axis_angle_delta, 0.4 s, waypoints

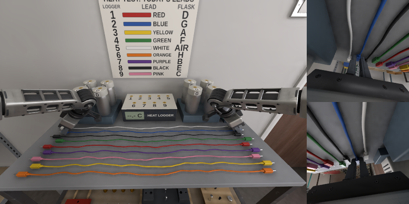R 502 -402 817, -1 -64 -77, 100 -1 -1, 11. L 525 370 818, 1 64 -76, -100 3 1, 11. Base. Head -3 31. Camera 130 -4 1197, 85 -4 -52, -4 -100 0

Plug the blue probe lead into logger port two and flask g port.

right position: -0.3 0.4 1.6; rotation: 0.77 -0.52 -0.36 3.3; gripper: 0.0
left position: -0.5 -0.6 2.0; rotation: -0.80 -0.44 0.41 3.4; gripper: 0.0
base: 0.0 0.0 0.0
head: 0.2 0.1
